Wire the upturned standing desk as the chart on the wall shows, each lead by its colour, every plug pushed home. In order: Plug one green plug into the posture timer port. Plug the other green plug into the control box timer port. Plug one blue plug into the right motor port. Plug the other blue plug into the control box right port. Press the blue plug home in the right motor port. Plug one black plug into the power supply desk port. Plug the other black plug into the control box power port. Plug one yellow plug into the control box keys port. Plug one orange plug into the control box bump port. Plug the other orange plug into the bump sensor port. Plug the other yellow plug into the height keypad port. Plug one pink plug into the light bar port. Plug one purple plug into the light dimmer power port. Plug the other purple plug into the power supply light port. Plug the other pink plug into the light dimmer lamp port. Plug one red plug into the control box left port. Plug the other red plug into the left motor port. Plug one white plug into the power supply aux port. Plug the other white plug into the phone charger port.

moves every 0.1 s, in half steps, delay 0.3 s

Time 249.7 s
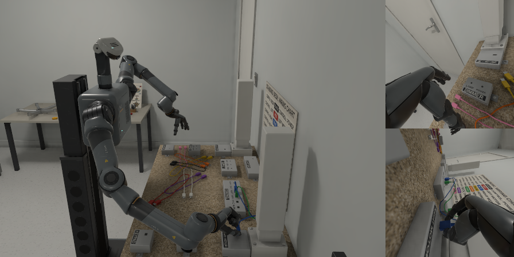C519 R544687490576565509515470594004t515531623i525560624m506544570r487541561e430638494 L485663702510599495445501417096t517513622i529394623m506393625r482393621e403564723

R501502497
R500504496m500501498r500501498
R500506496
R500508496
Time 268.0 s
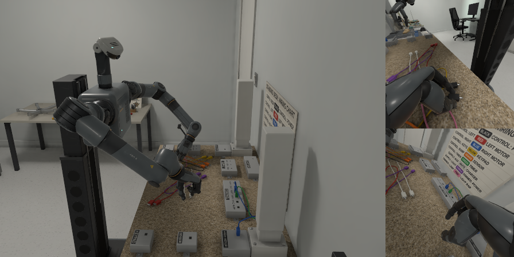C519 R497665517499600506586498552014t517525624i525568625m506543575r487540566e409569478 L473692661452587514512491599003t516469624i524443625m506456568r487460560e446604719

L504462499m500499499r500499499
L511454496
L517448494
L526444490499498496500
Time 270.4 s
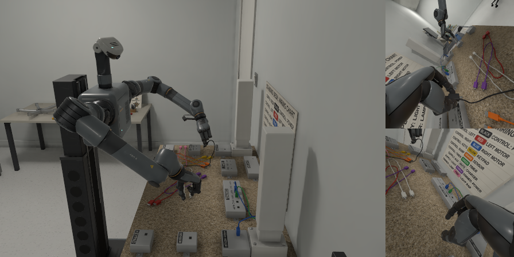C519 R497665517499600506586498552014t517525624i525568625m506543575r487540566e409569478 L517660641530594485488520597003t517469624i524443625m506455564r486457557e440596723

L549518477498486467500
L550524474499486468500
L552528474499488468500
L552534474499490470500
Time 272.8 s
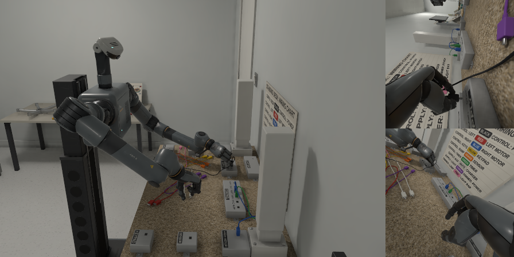C519 R497665517499600506586498552014t517525624i525568625m506543575r487540566e409569478 L551684626580559489482540590003t515469624i524443625m506455564r486457556e436650693

L500500500
hold
hold
L500500500502500499500
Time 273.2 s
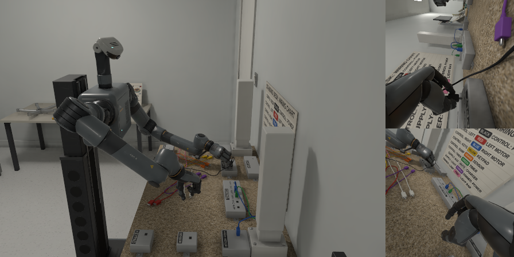C519 R497665517499600506586498552014t517525624i525568625m506543575r487540566e409569478 L551685626581557487483544588003t515469624i524443625m506455564r486457556e433653690

L498500501504500499500
L498500501504500499500
L498504501
L500504500
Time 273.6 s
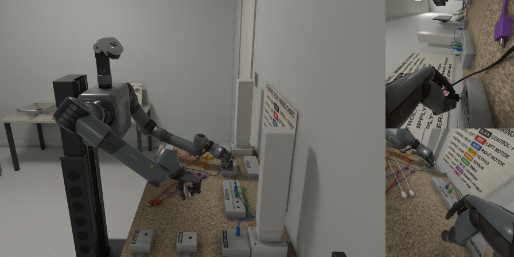C519 R497665517499600506586498552014t517525624i525568625m506543575r487540566e409569478 L551685626581557488483544588003t515469624i524443625m506455564r486457556e433653690

L500504500
L500504500
hold
hold
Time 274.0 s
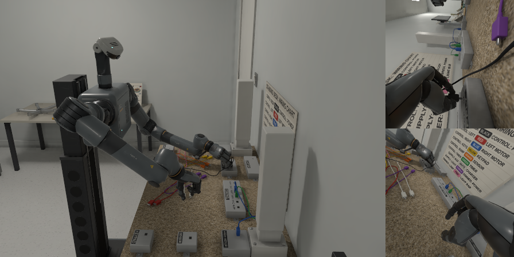C519 R497665517499600506586497552014t517525624i525568625m506543575r487540566e409569478 L551685626582557489483543589003t515468624i524443625m506455564r486457556e433653690

L501504502t503486496i499514495r500500501
L501508502497500499500t504478492i498521490m500500501
L501508504496500500500t506470488i498529485
L500508504t507468486i497532482
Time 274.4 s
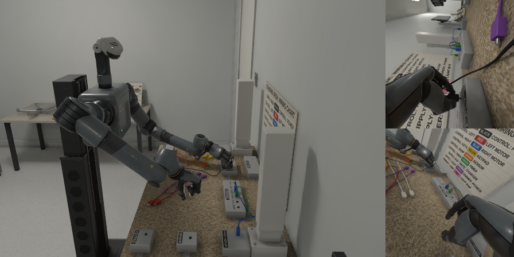C519 R497665517499600506586497552014t517525624i525568625m506543575r487540566e409569478 L551686626582557489483543589003t515468624i524443625m506455564r486457556e432654689

L500510506498500501500t508466484i497535479m500500499
L501510508
L502512510498498501500t510468485
L502512510498498501500
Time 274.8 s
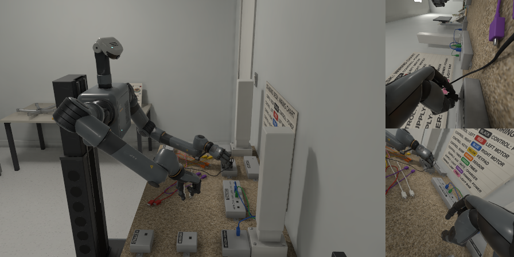C519 R497665517499600506586497552014t517525624i525568625m506543575r487540566e409569478 L551686626582556487484545588000t512465623i524443625m506455564r486457557e431655688

R501500504 L501514513498498501500
L503516514498498501500t512470486
L502518512
L502520512
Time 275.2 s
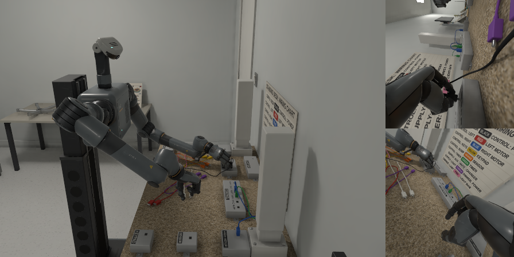C519 R497665516499600506586497552014t517525624i525568625m506543575r487540566e409569478 L550687626582556485484547587000t510463622i524443625m506455563r486457557e431656686

L504520511
Lt513470486
hold
R503500501 L504518509
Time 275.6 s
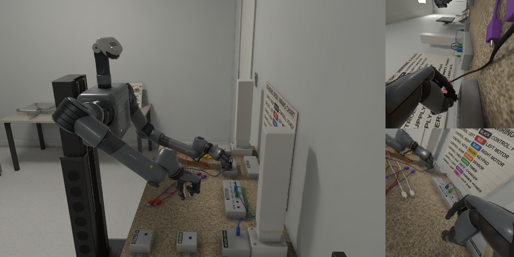C519 R496665517499600506586497552014t517525624i525568625m506543575r487540566e409569478 L550687626582555484484548586000t510463622i524443625m506455563r486457557e430657684

Lt514471487i497536478
hold
hold
L506518510t515471486
L509520512
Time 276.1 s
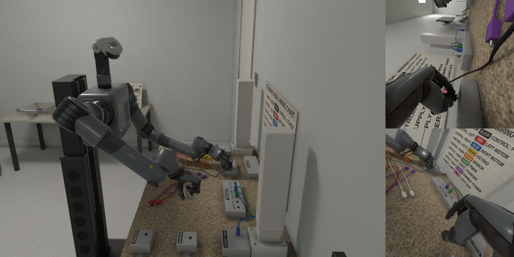C519 R496665517499600507586497552014t517525624i525568625m506543575r487540566e409569478 L550687626582555484484548586000t510462622i524443625m506455563r486457557e430657684

L511520513
L511522513
hold
L506518510t514470486i497537477
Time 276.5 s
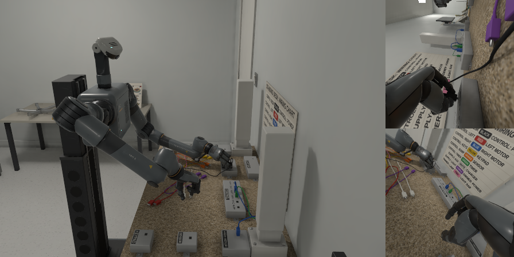C519 R496665517499600506586497552014t517525624i525568625m506543575r487540566e409569478 L550688626582555485484548586000t511463622i524443625m506455563r486457557e430657684

hold
hold
L505514509
L505512507
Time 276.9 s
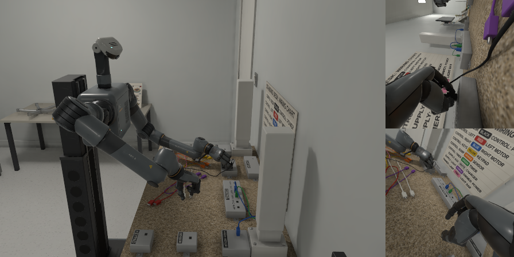C519 R496665517499600506586497552014t517525624i525568625m506543575r487540566e409568478 L551688626582555484484548586000t512463622i524442625m506455563r486457557e431657683

L503508503
L501506502
hold
L501506504
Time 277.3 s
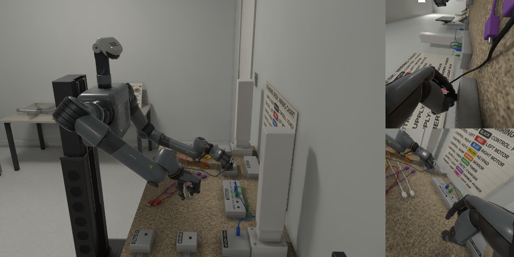C519 R496665517499600506586497552014t517525624i525568625m506543575r487540566e409569478 L551688626582555485483548586000t512463622i524442625m506455563r486457557e431657684

Lt515469485
hold
Lt512476490i498530484
L501502502t504492498i499511496
L500500500t500501500i500499500
Lt500501500
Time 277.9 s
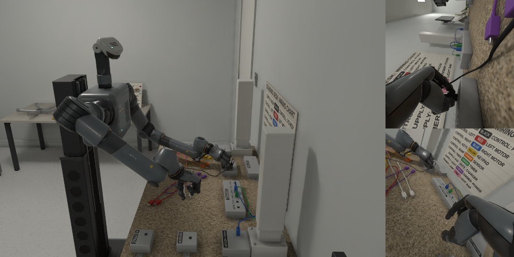C519 R497665517499600506585497552014t517525624i525568625m506543575r487540566e409568478 L551688626582556485483548586000t513464622i524443625m506455563r486457557e430657684

Lt500501500i500498500
Lt501501500i500498500
Lt502505500i501495500m500500502r500501501
Lt504510500i501491499m500501505r500501505
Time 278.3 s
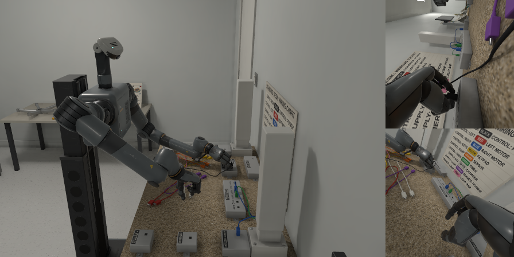C519 R497665517499600506586498552014t517525624i525568625m506543575r487540566e409568478 L551688626582556486483547586003t512467623i525440626m506455563r486457557e430657685

Lt504508500i501494499m500502507r500502506
R500500500 Lt502504501m500501507r500502506
Lt503502501m500500506r500501505
Lt503502501i500501500
L494500500t502500500i500499500m500500503r500500502
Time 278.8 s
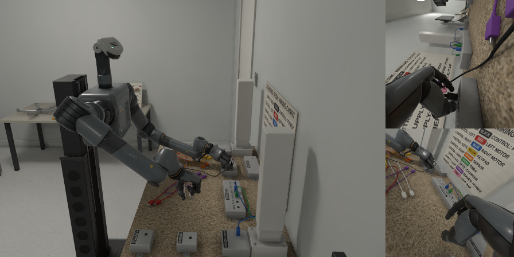C519 R497665517499600506586498552014t517525624i525568625m506543575r487540566e409568478 L551688626582556486483547586012t515473623i525433625m506456568r487459561e430657685

L481496501t502494499i499505499m500500501
L463490499t502487497i499512497m500500497r500500498
L447476497t502479494i498519493r500500497
L435466499501502502500t502482494i499516494m500500497r500500497
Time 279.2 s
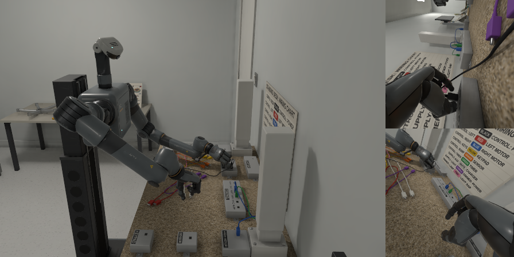C519 R497665517499600506586497552014t517525624i525568625m506543575r487540566e409569478 L551688626582556486483547586012t516473623i525433625m506456574r487460566e430657685

L428464502500506506500t499512503i501490503m500500503r500500502
L433466504501510513500i501487505
L447474508502514523500r500500503
L462478508504518528500
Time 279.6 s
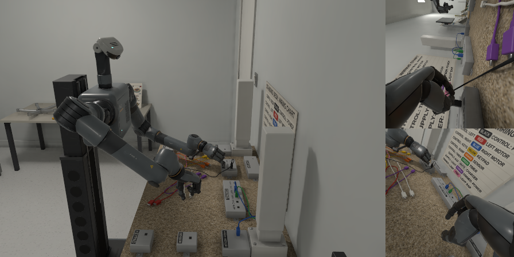C519 R497665517499600506586497552014t517525624i525568625m506543575r487540566e409569478 L540683626581556486483547587000t517457619i524447620m506456571r487460563e423654694

L472482511504520528500
L476484509505518530500
L479486506505518530500
L481488507507518529500
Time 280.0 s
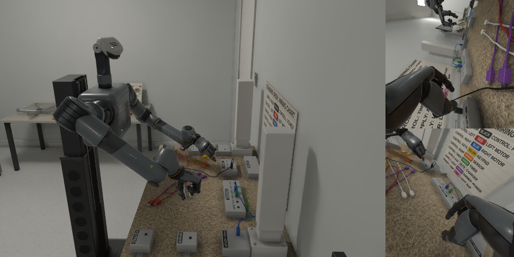C519 R497665517499600506586497552014t517525624i525568625m506543575r487540566e409569478 L527677627571568480485543589011t516472623i525435625m506456575r487460567e425638712

L479492508507518529500e536448510
L479492508507516529500
L479494506510516531500
L481492505510516531500
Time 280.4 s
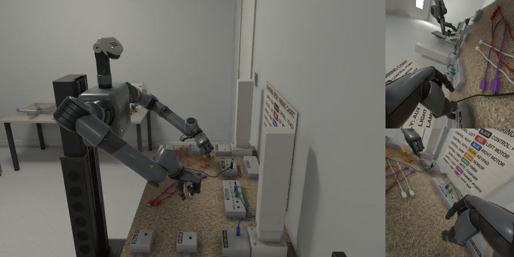C519 R497665517499600506586497552014t517525624i525568625m506543575r487540566e409569478 L522675629554580475488537592011t516473623i525434625m506456575r487460567e435620719

L481494505510516531500
L479496506511516528500
L479498506511516528500
L479500506512514530500
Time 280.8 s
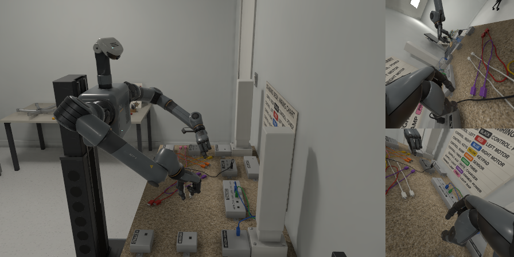C519 R497665517499600506586497552014t517525624i525568625m506543575r487540566e409568478 L516673631530592476493527596011t516473623i525434625m506456575r487460567e442611720

L479500506513514529500
L478500504513514529500
L476502505513514529500
L475502507515514528500
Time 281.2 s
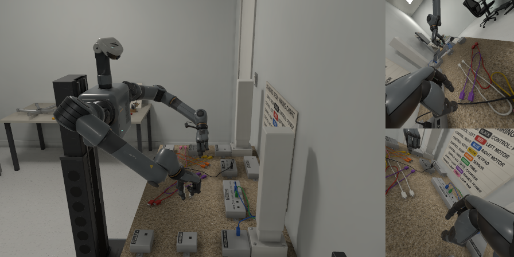C519 R497665517499600506586498552014t517525624i525568625m506543575r487540566e409568478 L511673633510598481498519598011t516473623i525434625m506456575r487460567e448608717

L473502508516514526500
L473504508516514526500
L471510507517512528500
L469512508517512528500
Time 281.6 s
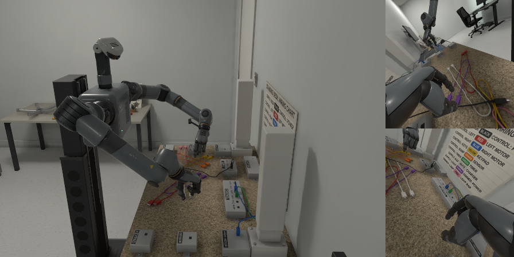C519 R497665517499600506586498552014t517525624i525568625m506543575r487540566e409568478 L505673635485599493506508599011t516473623i525434625m506456575r487460567e454606713

L465514509517514528500
L457520510516514526500
L447532514514514520500
L443544518512510515500
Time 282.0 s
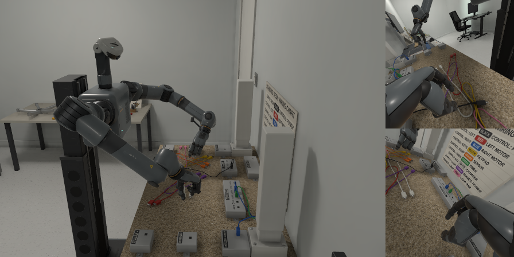C519 R497665517499600506586498552014t517525624i525568625m506543575r487540566e409568478 L498674637466594508515498599011t516473623i525434625m506456575r487460567e460606708

L449552518505506509500
L465552514
L481546507
L494534500
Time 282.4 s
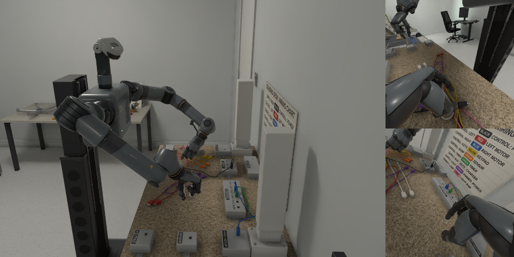C519 R497665517499600506586498552014t517525624i525568625m506543575r487540566e409568478 L489679640454586520525491596011t516473623i525434625m506456575r487460567e462608706

hold
L500504500
hold
hold
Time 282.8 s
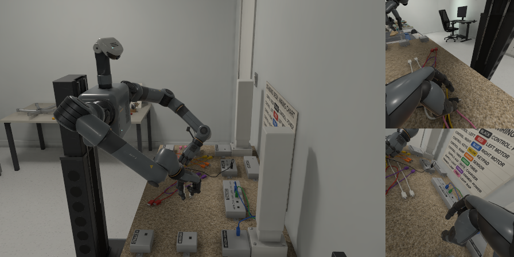C519 R497665517499600506586498552014t517525624i525568625m506543575r487540566e409568478 L482689643452585522527490596011t516473623i525434625m506456575r487460567e460612706

L500504500
L500508500
L500512500
L500514500
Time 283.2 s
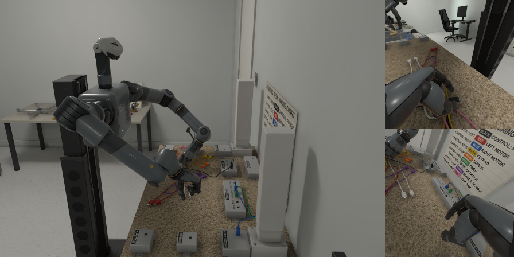C519 R497665517499600506586497552014t517525624i525568625m506543575r487540566e409568478 L482690643452585522527490596011t516473623i525434625m506456575r487460567e460613706

L497516499
L497514499
L500512500
L500510500
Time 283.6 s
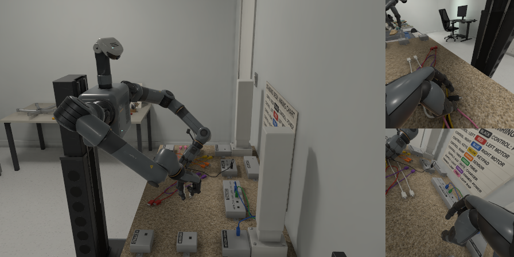C519 R497665517499600506586498552014t517525624i525568625m506543575r487540566e409568478 L482693643452585522527490596011t516473623i525434625m506456575r487460567e460614705

L500506500500498500500
hold
hold
Lt501498500i500503500
